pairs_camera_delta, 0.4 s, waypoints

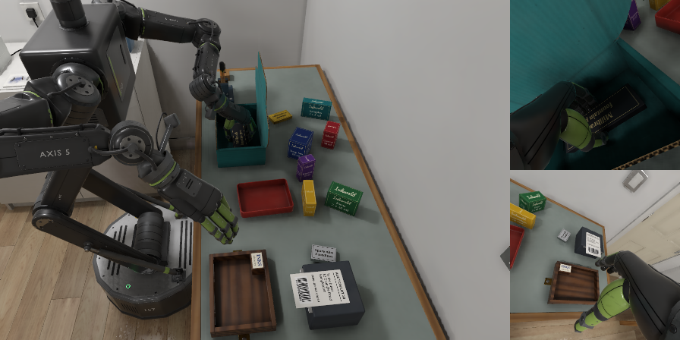R -99 102 695, -1 69 72, 96 21 -20, 96, tips 15 -12 123, 21 106 124, 4 106 125, -13 107 122, -28 104 102. L -51 -108 1172, 0 69 72, -99 7 -8, 42, tips 15 -16 125, 20 -74 126, 4 -74 125, -12 -74 121, -28 -70 109. Base. Camera 789, 1 -69 -72

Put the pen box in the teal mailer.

R: position x=+0 y=+0 z=+0 | L: position x=+0 y=+0 z=+0 grip=+17 thumb thumb_x=+0 thumb_y=+10 thumb_z=+0 index index_x=+0 index_y=-13 index_z=+0 middle middle_x=+0 middle_y=-12 middle_z=+0 ring ring_x=+0 ring_y=-11 ring_z=+0 little little_x=+0 little_y=-16 little_z=+0 | base forward=+0 left=+0 turn_left=+0.0
